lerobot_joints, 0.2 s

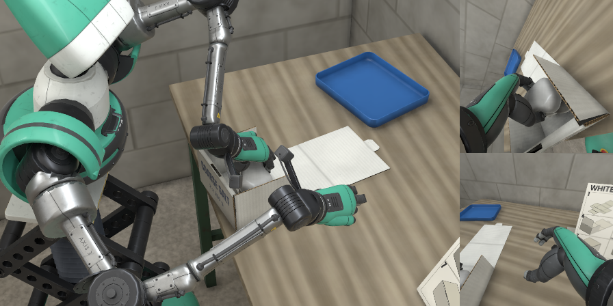R joints 62 53 -42 96 90 -60 23, 574 -151 161, -12 56 -82, 95 30 7, 70, tips 15 4 124, 24 89 125, 6 89 125, -10 41 66, -21 39 59. L joints 125 4 -119 109 88 -94 118, 402 28 75, -17 32 -93, -89 -46 0, 41, tips 15 -20 124, 24 -76 125, 6 -75 125, -10 -43 56, -22 -42 51. Torso joints 231. Base. Camera 532 -1233 1253, -10 74 -66, 99 9 -5
{"right_j1.pos": 61.8, "right_j2.pos": 53.1, "right_j3.pos": -42.5, "right_j4.pos": 96.3, "right_j5.pos": 89.8, "right_j6.pos": -59.6, "right_j7.pos": 22.6, "right_grip.pos": 73, "right_thumb_x.pos": 14.8, "right_thumb_y.pos": 4.1, "right_thumb_z.pos": 124.4, "right_index_x.pos": 24.0, "right_index_y.pos": 89.5, "right_index_z.pos": 125.4, "right_middle_x.pos": 6.1, "right_middle_y.pos": 89.3, "right_middle_z.pos": 124.9, "right_ring_x.pos": -9.8, "right_ring_y.pos": 40.6, "right_ring_z.pos": 66.0, "right_little_x.pos": -21.1, "right_little_y.pos": 39.4, "right_little_z.pos": 59.5, "left_j1.pos": 124.7, "left_j2.pos": 4.3, "left_j3.pos": -118.6, "left_j4.pos": 109.3, "left_j5.pos": 87.5, "left_j6.pos": -94.2, "left_j7.pos": 118.2, "left_grip.pos": 42, "left_thumb_x.pos": 15.0, "left_thumb_y.pos": -19.7, "left_thumb_z.pos": 124.1, "left_index_x.pos": 24.0, "left_index_y.pos": -75.8, "left_index_z.pos": 125.4, "left_middle_x.pos": 6.5, "left_middle_y.pos": -75.2, "left_middle_z.pos": 124.7, "left_ring_x.pos": -10.2, "left_ring_y.pos": -42.8, "left_ring_z.pos": 55.6, "left_little_x.pos": -21.9, "left_little_y.pos": -41.6, "left_little_z.pos": 50.8, "t1.pos": 230.6, "forward.pos": 0.0, "left.pos": 0.0, "turn_left.pos": 0.0}

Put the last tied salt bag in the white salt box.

{"right_j1.pos": 61.8, "right_j2.pos": 53.1, "right_j3.pos": -42.5, "right_j4.pos": 96.3, "right_j5.pos": 89.8, "right_j6.pos": -59.6, "right_j7.pos": 22.6, "right_grip.pos": 73, "right_thumb_x.pos": 14.9, "right_thumb_y.pos": 3.8, "right_thumb_z.pos": 124.0, "right_index_x.pos": 23.8, "right_index_y.pos": 89.5, "right_index_z.pos": 124.8, "right_middle_x.pos": 6.2, "right_middle_y.pos": 89.5, "right_middle_z.pos": 124.9, "right_ring_x.pos": -9.9, "right_ring_y.pos": 40.7, "right_ring_z.pos": 66.1, "right_little_x.pos": -20.9, "right_little_y.pos": 39.4, "right_little_z.pos": 59.5, "left_j1.pos": 124.6, "left_j2.pos": 4.3, "left_j3.pos": -118.6, "left_j4.pos": 109.3, "left_j5.pos": 87.4, "left_j6.pos": -94.2, "left_j7.pos": 118.2, "left_grip.pos": 27, "left_thumb_x.pos": 16.2, "left_thumb_y.pos": -35.3, "left_thumb_z.pos": 121.2, "left_index_x.pos": 22.9, "left_index_y.pos": -66.9, "left_index_z.pos": 124.6, "left_middle_x.pos": 6.0, "left_middle_y.pos": -69.7, "left_middle_z.pos": 123.1, "left_ring_x.pos": -10.6, "left_ring_y.pos": -42.2, "left_ring_z.pos": 55.9, "left_little_x.pos": -21.5, "left_little_y.pos": -41.6, "left_little_z.pos": 50.9, "t1.pos": 230.6, "forward.pos": 0.1, "left.pos": 0.1, "turn_left.pos": 0.0}
